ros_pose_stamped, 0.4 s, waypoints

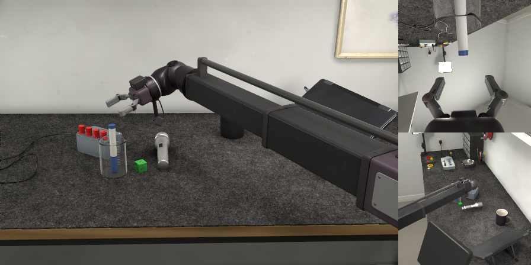R 838 656 181, -48 82 -32, -87 -50 1, 70. Camera -378 490 616, 92 -4 -38, -4 -100 1
pose: {position: {x: 0.8377, y: 0.6560, z: 0.1805}, orientation: {x: -0.702, y: 0.409, z: 0.507, w: 0.288}}
gripper: {position: 0.0700}

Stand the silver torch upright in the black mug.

pose: {position: {x: 0.8377, y: 0.6569, z: 0.1949}, orientation: {x: -0.706, y: 0.411, z: 0.501, w: 0.285}}
